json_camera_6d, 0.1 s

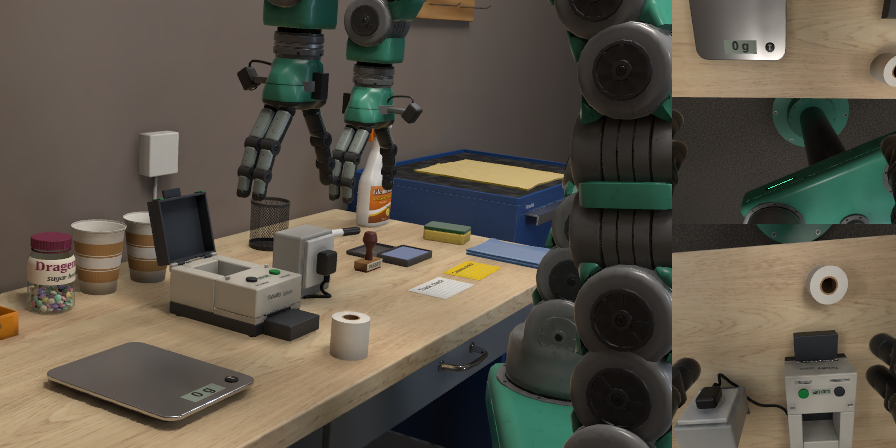R 43 -57 1442, -7 97 22, -55 15 -82, 113, tips 0 -66 146, 12 64 147, -12 64 147. L -55 -53 1182, -7 97 21, 57 -14 81, 126, tips 0 75 145, 12 -74 147, -12 -74 147. Camera 488, 7 -97 -21
{"right": {"position": [0.043, -0.057, 1.442], "rotation": [0.832, 0.178, -0.525, -0.550, 0.151, -0.821], "gripper": 0.113, "thumb": [0.000, -0.066, 0.146], "index": [0.012, 0.064, 0.147], "middle": [-0.012, 0.064, 0.147]}, "left": {"position": [-0.055, -0.053, 1.182], "rotation": [-0.820, -0.175, 0.545, 0.569, -0.139, 0.811], "gripper": 0.126, "thumb": [0.000, 0.075, 0.145], "index": [0.012, -0.074, 0.147], "middle": [-0.012, -0.074, 0.147]}}

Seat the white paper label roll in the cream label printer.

{"right": {"position": [0.039, -0.022, 1.422], "rotation": [0.837, 0.171, -0.519, -0.543, 0.146, -0.827], "gripper": 0.104, "thumb": [0.000, -0.063, 0.146], "index": [0.012, 0.059, 0.147], "middle": [-0.012, 0.059, 0.147]}, "left": {"position": [-0.054, -0.053, 1.182], "rotation": [-0.820, -0.175, 0.545, 0.569, -0.140, 0.811], "gripper": 0.126, "thumb": [0.000, 0.075, 0.145], "index": [0.012, -0.074, 0.147], "middle": [-0.012, -0.074, 0.147]}}
